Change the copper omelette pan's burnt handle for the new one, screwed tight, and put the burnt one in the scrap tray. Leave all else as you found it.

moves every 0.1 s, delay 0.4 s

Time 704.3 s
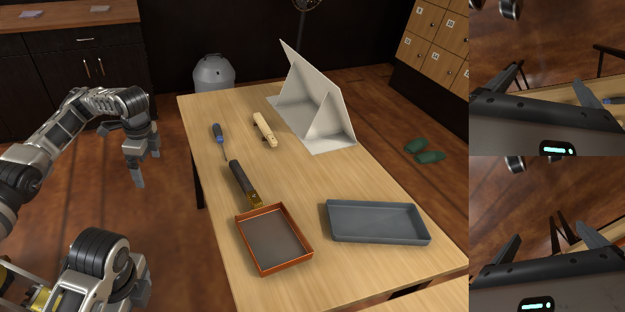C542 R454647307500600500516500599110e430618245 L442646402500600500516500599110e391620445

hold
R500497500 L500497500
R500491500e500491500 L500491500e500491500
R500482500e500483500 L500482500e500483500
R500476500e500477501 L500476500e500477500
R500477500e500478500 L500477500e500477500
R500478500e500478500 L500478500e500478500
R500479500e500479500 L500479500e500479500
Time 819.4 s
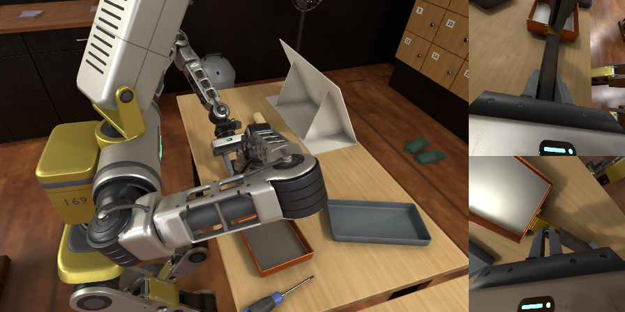C542 R516667397500600500408500540010e524585331 L505673424530557424407500464029e450599508

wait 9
R500500500500507500500
R500500500500519500500
R500500500500528500500
R500500500500531500500
R500500500500531500500
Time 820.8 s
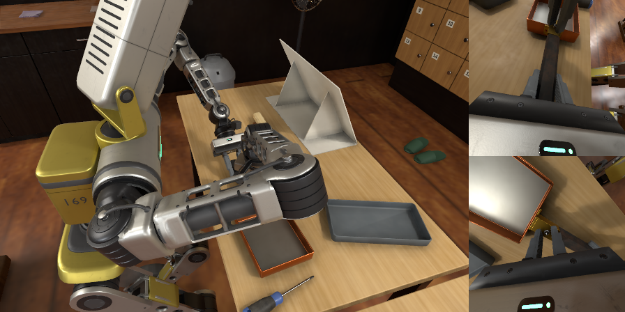C542 R516667397500600500409500541018e524585331 L505673424530557424407500464029e450599508

R500500500500531500500
R499500500500531500500
R499500500500531500500
R500500500500531500500
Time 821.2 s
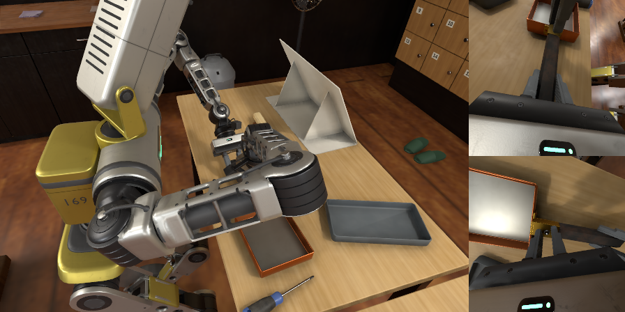C542 R516667397500600500432500574018e523583332 L505673424530557424407500464029e450599508

R500500500500531500500
R500500500500531500500
R500500500500531500500
R500500500500531500500
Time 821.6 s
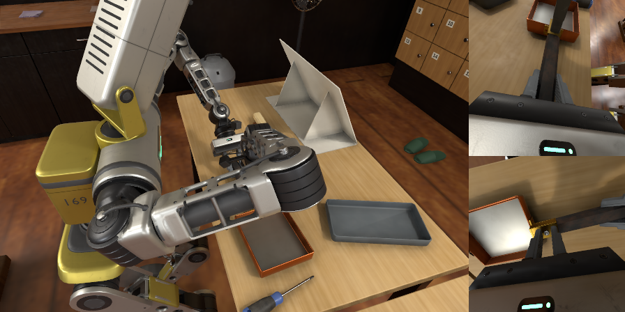C542 R515667397500600500473500596018e522582333 L505673424530557424407500464029e450599508

R500500499500531500500
R500500499500530500500
R500500500500530500500
R500500501500531500500
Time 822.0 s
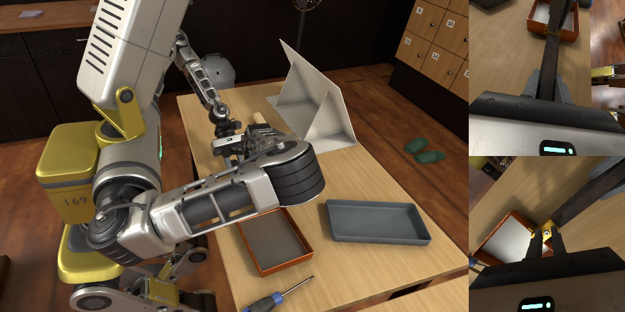C542 R515667397499600500519500598018e521580333 L505673424530557424407500464029e450599508

R500500500500531500500
R500500500500531500500
R500500500500531500500
R500500500500531500500
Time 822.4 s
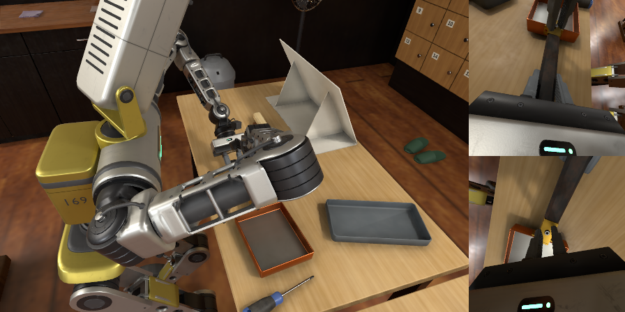C542 R515668397499600500561500579018e520577334 L505673424530557424407500464029e450599508

R500500500500531500500
R500499500500531500500
R500499500500531500500
R500500500500531500500
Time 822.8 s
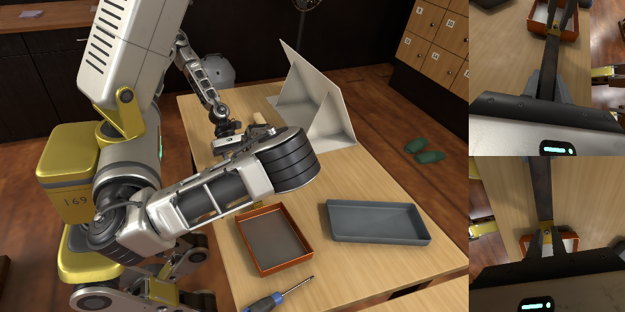C542 R516668397500600500590500543018e519575336 L505673424530557424407500464029e450599508

R500500500500531500500
R500500500500530500500
R500500500500523500500
R501500500500512500500
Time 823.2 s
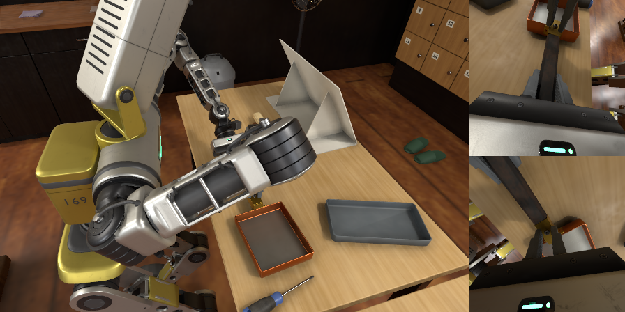C542 R515667397500600501600500498018e517572337 L505673424530557424407500464029e450599508

hold
hold
hold
R499500500
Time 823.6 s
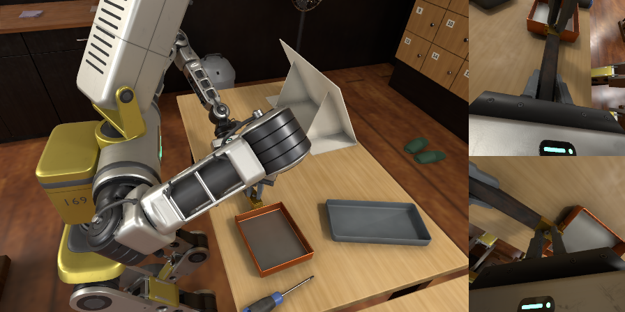C542 R516667397500600501592500461018e515569339 L505673424530557424407500464029e450599508

hold
hold
hold
R500500500500500500494
hold
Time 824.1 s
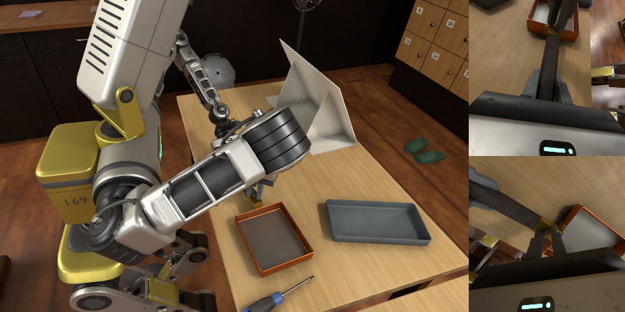C542 R516667397500600501592500460018e515569339 L505673424530557424407500464029e450599508

hold
R500500500500500500496
hold
hold
hold
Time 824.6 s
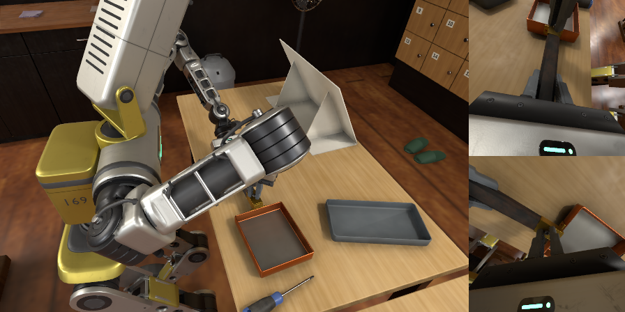C542 R515667397500600501592500460012e515569339 L505673424530557424407500464029e450599508

R500500500500500500497
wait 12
R500500500500491500500
R500500500500475500500
R500500500500464500500
R500500500500460500500
R500500500500460500500
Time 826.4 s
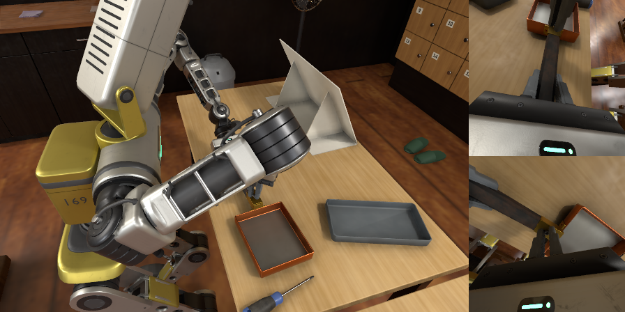C542 R515667397500600501592500461010e515569339 L505673424530557424407500464029e450599508

R500500500500460500500
R500500500500460500500
R500500500500460500500
R500500500500460501500
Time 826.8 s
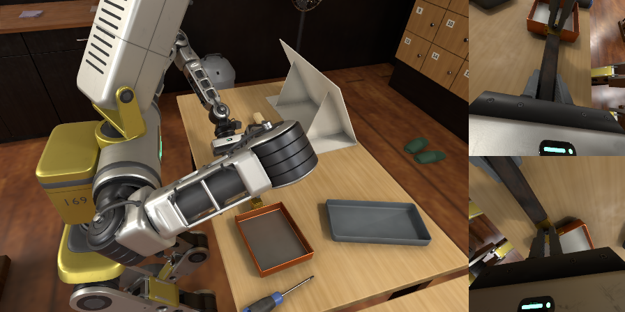C542 R515667397500600500599500513010e518573337 L505673424530557424407500464029e450599508

R500500500500460501500
R500500500500461500500
R500500500500461500500
R500500500500460500500
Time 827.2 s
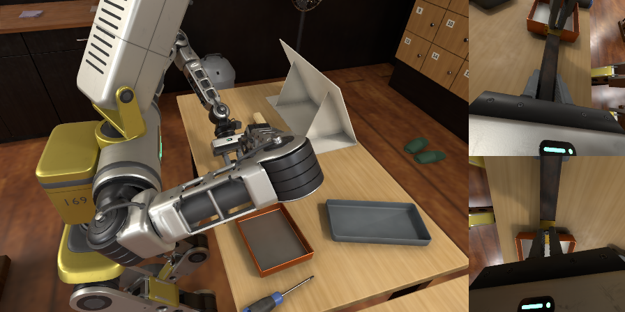C542 R515667397500600500574500567010e521578334 L505673424530557424407500464029e450599508

R500500500501460500500
R500500500501460500500
R500500500500460500500
R500500500500460500500
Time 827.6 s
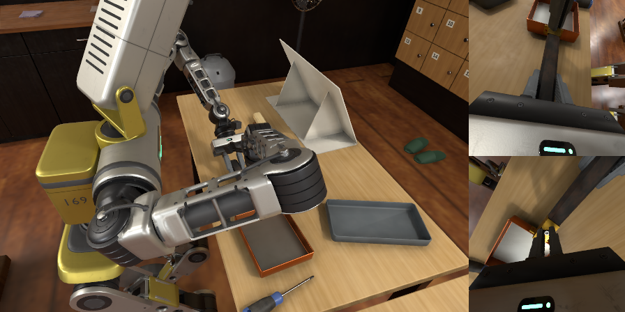C542 R515667397499600499524501597010e523582332 L505673424530557424407500464029e450599508

R500500500500460500500
R500500500500460500500
R500500500500460500500
R500500500500460500500
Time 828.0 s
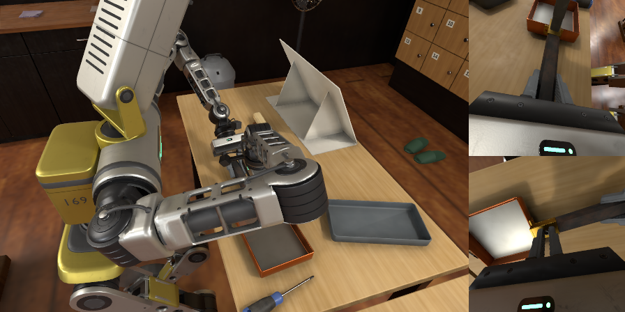C542 R516667397500600500465500594010e524586331 L505673424530557424407500464029e450599508

R500500500500469500500
R500500500500485500500
hold
hold
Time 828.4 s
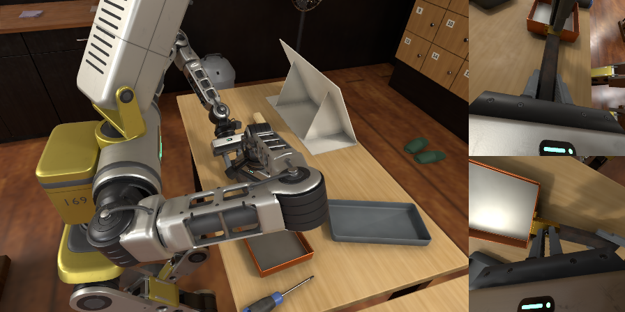C542 R516667397500600500418500558010e525589329 L505673424530557424407500464029e450599508

R500500500500500500500
hold
R500499500
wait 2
R500498500
R500500500
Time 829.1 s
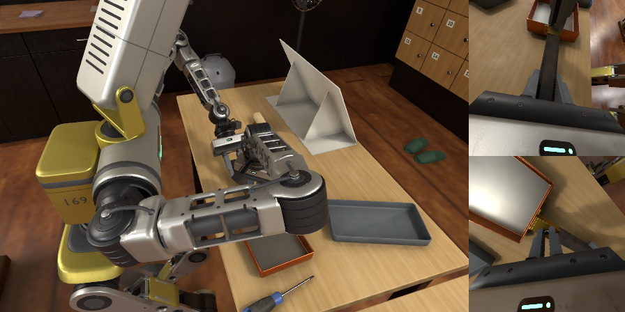C542 R516667397500600500408500539010e526591329 L505673424530557424407500464029e450599508

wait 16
R500500500500500500508
hold
hold
hold
hold
hold
hold
hold
hold
hold
hold
R500500500500505500500
R500500500500517500500
R500500500500527500500
R500500500500530500500
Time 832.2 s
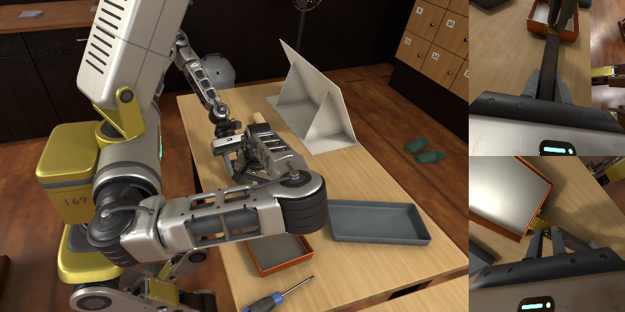C542 R516667397500600500408500539018e526591329 L505673424530557424407500464029e450599508

R500500500500531500500
R500500500500531500500
R500500500500531500500
R500500500500531500500
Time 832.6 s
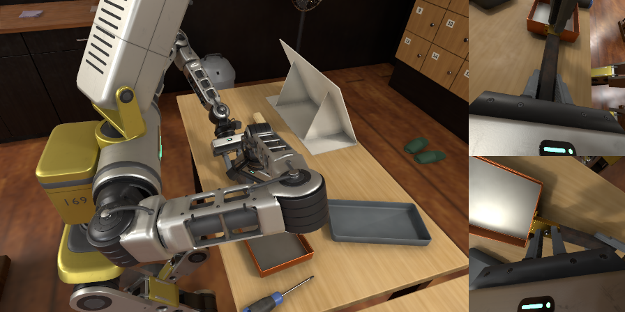C542 R516667397500600500423500563018e525591329 L505673424530557424407500464029e450599508

R500500500500531500500
R500500500500531500500
R500500500500531500500
R499500500500531500500
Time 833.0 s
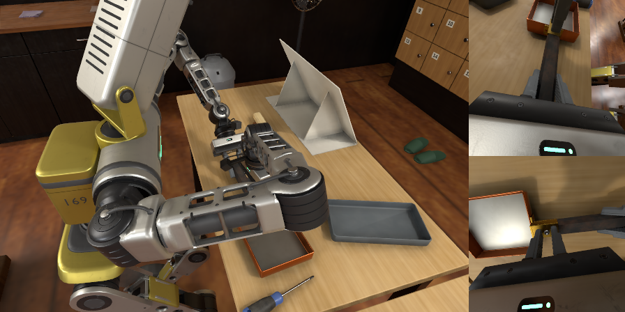C542 R516667397500600500454500589018e525589329 L505673424530557424407500464029e450599508

R499500500500530500500
R500500500500530500500
R500500500500531500500
R500500500500531500500
